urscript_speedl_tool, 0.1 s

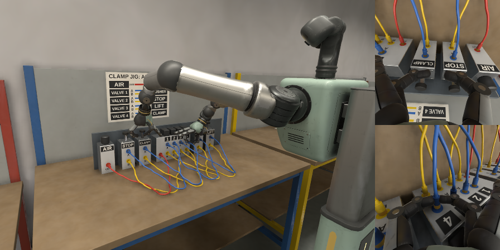R 18 433 1259, -52 82 -23, -68 -56 -47, 6, tips 0 -15 127, 23 103 128, 0 9 130, -23 104 128. L -231 342 1073, -21 92 32, -83 0 -55, 24, tips 0 22 129, 23 -103 129, 0 -20 131, -23 -103 129. Base. Camera 527, 1 25 97, 100 -4 0

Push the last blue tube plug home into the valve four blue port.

speedl(in_tool([-0.008, -0.004, -0.007, -0.05, -0.13, 0.01]), a=5) # right
rq_move(255) # right
set_thumb([0.000, 0.000, 0.000]) # right
set_index([0.000, 0.000, 0.000]) # right
set_middle([0.000, 0.000, 0.000]) # right
set_ring([0.000, 0.000, 0.000]) # right
speedl(in_tool([-0.001, -0.004, -0.001, 0.00, 0.00, 0.00]), a=5) # left
rq_move(206) # left
set_thumb([0.000, 0.000, 0.000]) # left
set_index([0.000, 0.000, 0.000]) # left
set_middle([0.000, 0.000, 0.000]) # left
set_ring([0.000, 0.000, 0.000]) # left
set_base([0.000, 0.000, 0.00])
